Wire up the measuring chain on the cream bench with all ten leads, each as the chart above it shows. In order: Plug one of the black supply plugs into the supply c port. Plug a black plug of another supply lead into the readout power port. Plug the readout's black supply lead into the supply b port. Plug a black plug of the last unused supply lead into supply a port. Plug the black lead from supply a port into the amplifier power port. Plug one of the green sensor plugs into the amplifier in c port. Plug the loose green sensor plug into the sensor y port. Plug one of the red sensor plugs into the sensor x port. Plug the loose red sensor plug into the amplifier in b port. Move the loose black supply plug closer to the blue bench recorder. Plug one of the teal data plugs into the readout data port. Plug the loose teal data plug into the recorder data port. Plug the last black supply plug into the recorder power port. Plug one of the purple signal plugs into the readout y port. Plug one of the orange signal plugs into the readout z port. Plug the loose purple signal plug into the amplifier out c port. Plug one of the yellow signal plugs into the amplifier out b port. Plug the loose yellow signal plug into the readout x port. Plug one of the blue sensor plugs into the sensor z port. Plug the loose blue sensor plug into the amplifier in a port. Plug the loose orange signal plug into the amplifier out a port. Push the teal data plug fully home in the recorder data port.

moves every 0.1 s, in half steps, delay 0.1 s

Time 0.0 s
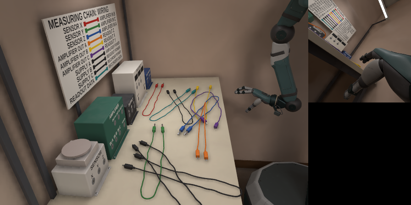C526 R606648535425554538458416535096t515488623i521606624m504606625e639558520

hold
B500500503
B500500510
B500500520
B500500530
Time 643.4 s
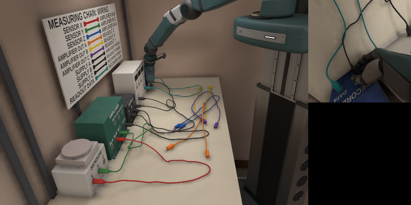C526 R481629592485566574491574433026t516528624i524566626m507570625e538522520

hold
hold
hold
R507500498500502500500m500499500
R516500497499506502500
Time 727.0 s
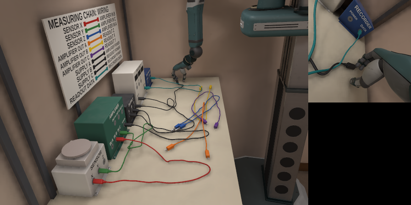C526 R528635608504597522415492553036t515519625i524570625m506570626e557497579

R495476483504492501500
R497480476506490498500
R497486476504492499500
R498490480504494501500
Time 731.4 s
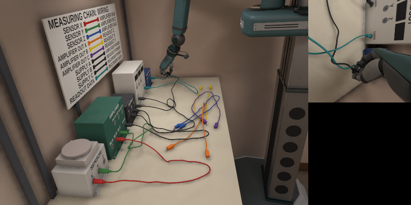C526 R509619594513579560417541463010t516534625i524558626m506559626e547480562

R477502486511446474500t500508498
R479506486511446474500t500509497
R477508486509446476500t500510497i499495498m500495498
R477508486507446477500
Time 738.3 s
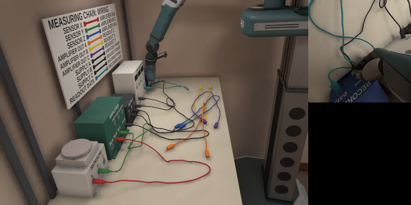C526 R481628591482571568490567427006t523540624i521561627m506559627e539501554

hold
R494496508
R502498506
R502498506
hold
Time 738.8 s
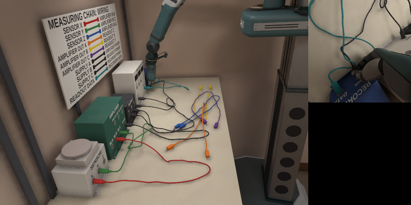C526 R482629591481571568489567427006t522539624i521561627m506559627e539501554

hold
hold
Rt499523490i500483494m499486493
R502498506t500504499i500497499m500497499
R506500505t500498500i499502500m500502500
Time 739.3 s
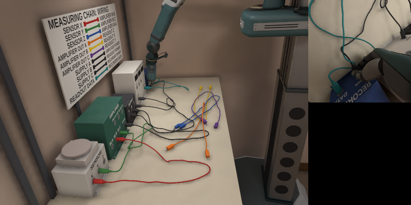C526 R482628591481571568489567427007t522539624i521562627m505560627e539500554

R509504503500502500500t500497500i499504500m500503500
R511506503t499493499i499506499m500506499
R511506501500502500500t496489500i502507498m500507498
R506504500t495492500i503503498m501504498
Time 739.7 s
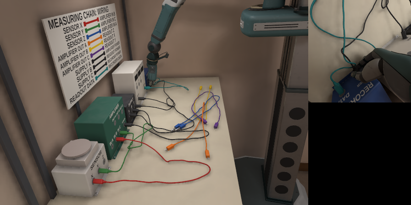C526 R484629592481571568488567427018t521533624i520567626m506565627e539500555

R503502501500502500500i503500499
Rt497499500i502498500m500499500
Ri501498500m500499500
Ri500498500
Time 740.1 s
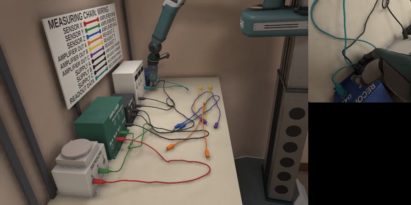C526 R484630592482571568487567427026t516527624i524568625m506567625e539500555

Rm500499500
R500498500t499504500i500496500m500495500
R500496500i500496500
Rt500504500i500496500m500495500
Rt500503500i500495500m500495500
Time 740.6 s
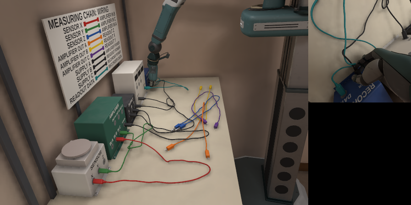C526 R484629592482571568487567427018t515530624i524564625m506562625e539500555

Rt500503500i500495500m500495500
Rt500503500i500495500m500500499
Rt500503500i500495500m500502499
Rt500499500i500499500m500499500
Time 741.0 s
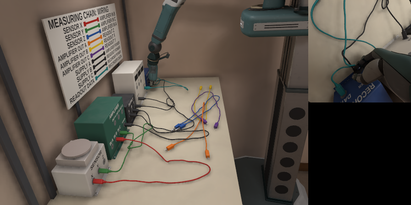C526 R484629592482571568487567427012t515533624i524559626m506561625e539500555

Rt501514495i499492497m500491497
Rt503528488i497485493m499484493
Rt505536482i496481491m498481490
Rm498482491
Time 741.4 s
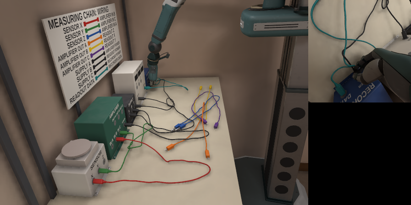C526 R484629592482571568487567427008t515535624i523557625m509558625e539500555

hold
hold
Rt505535482m495482491
hold
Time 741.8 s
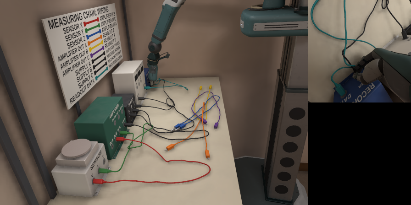C526 R484629592482571568487567427007t515535623i522557625m508558625e539500555

hold
hold
hold
R491496505
R487496506
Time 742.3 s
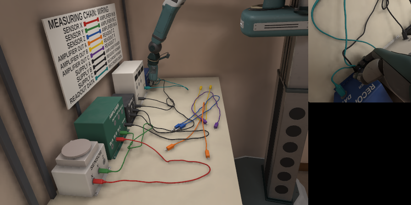C526 R485630591482571568488567427007t514535623i522558625m504558625e539500555

hold
hold
R486494509
R484492509
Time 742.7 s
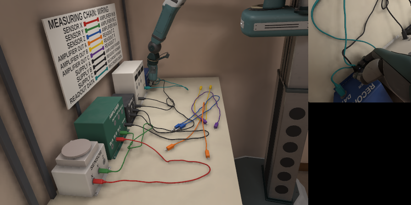C526 R484630592483571568488567427007t515536623i522558625m504558625e539501555

R484494509
hold
hold
hold
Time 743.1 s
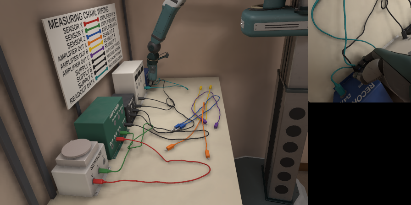C526 R484629592483571568489567427007t516536623i522558625m504558625e539501555

R482492510
R480492510
R482494510
hold
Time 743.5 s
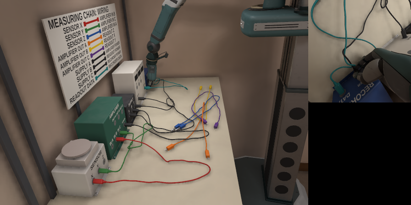C526 R483629592483571568489567427007t516536623i522559625m504559625e539501555

hold
hold
R492496507
R495498504
R495498504
